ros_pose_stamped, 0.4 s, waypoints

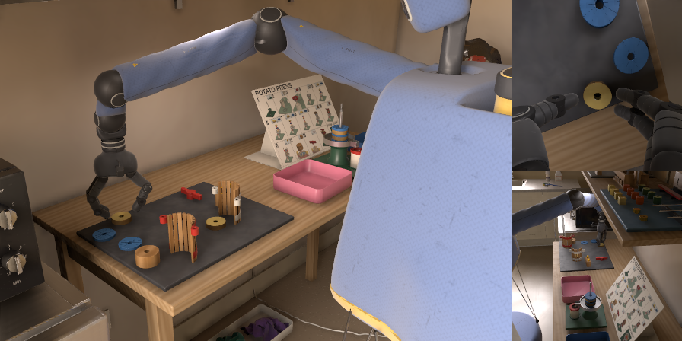R 776 326 45, 0 0 -100, 36 93 0, 60, tips 0 -41 167, 15 41 169, -15 41 169. Base. Camera -376 844 645, 70 -61 -37, -66 -75 0
pose: {position: {x: 0.7755, y: 0.3265, z: 0.0448}, orientation: {x: -0.182, y: -0.983, z: 0.001, w: 0.002}}
gripper: {position: 0.0595}
thumb: {thumb_x: 0.0000, thumb_y: -0.0413, thumb_z: 0.1669}
index: {index_x: 0.0152, index_y: 0.0406, index_z: 0.1688}
middle: {middle_x: -0.0152, middle_y: 0.0408, middle_z: 0.1689}
base: {forward: 0.0000, left: 0.0000, turn_left: 0.000}

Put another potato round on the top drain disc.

pose: {position: {x: 0.7750, y: 0.3256, z: 0.0276}, orientation: {x: -0.183, y: -0.983, z: 0.000, w: 0.002}}
gripper: {position: 0.0601}
thumb: {thumb_x: 0.0000, thumb_y: -0.0417, thumb_z: 0.1666}
index: {index_x: 0.0152, index_y: 0.0405, index_z: 0.1688}
middle: {middle_x: -0.0152, middle_y: 0.0403, middle_z: 0.1691}
base: {forward: 0.0001, left: 0.0000, turn_left: 0.000}
